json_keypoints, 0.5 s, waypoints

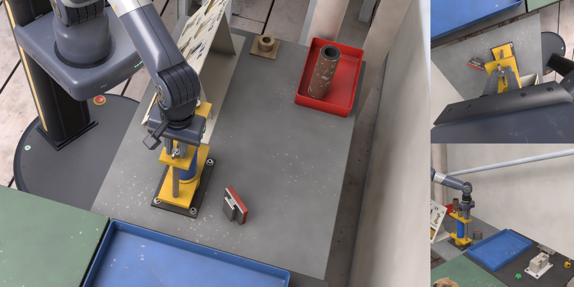R 535 -99 1003, -1 0 -100, -87 -49 1, 20. Base. Camera 1044 -571 2080, -36 42 -83, 70 72 6
{"arm": {"points": [536.2, -98.9, 1122.8, 552.6, -88.9, 1002.7, 517.9, -108.3, 1003.0]}, "base": [0.0, 0.0, 0.000]}

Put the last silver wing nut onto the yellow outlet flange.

{"arm": {"points": [535.7, -98.4, 1122.3, 568.6, -79.1, 1002.0, 500.7, -117.1, 1002.5]}}
